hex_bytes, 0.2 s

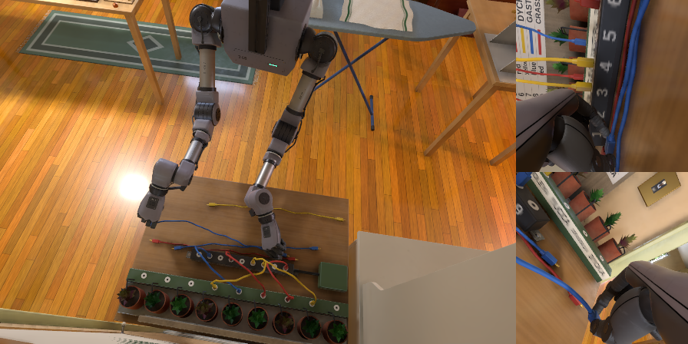R -359 1092 379, -37 92 -16, -9 -20 -98, 0, tips 15 36 124, 21 56 125, 5 45 63, -12 43 56, -28 40 50. L 129 1141 286, 66 67 -34, 31 17 94, 11, tips 15 -28 124, 22 -64 126, 5 -44 74, -11 -40 66, -27 -37 59. Base. Camera 1158, 3 87 48, 100 -3 0

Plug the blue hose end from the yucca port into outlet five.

800800800800800800FF880080080080080080080080080080080080080080080080380381B800800800F4B7FE7E68007F182F801800800800800800800800800800800800800
